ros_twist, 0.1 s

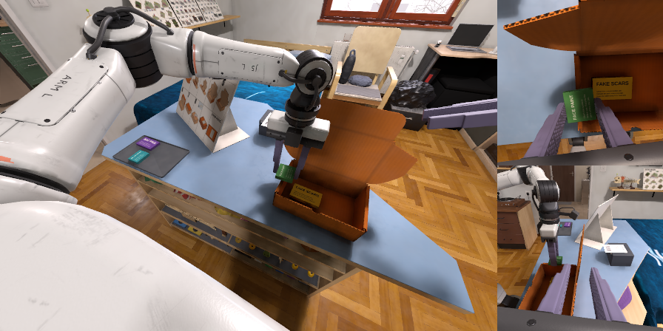R 600 -152 284, -5 91 -41, 99 0 -11, 34. L 482 97 108, -1 0 -100, 9 -100 0, 49. Base. Head 28 46. Camera 141 38 471, 61 33 -72, 47 -88 0

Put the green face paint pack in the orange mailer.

right_twist: {linear: {x: 0.000, y: 0.000, z: 0.000}, angular: {x: 0.00, y: 0.00, z: 0.00}}
right_gripper: {position: 0.034}
left_twist: {linear: {x: 0.032, y: -0.166, z: -0.081}, angular: {x: 0.02, y: -0.06, z: -0.34}}
left_gripper: {position: 0.039}
cmd_vel: {linear: {x: 0.000, y: 0.000}, angular: {z: 0.00}}
head: {pan: 0.00, tilt: 0.00}
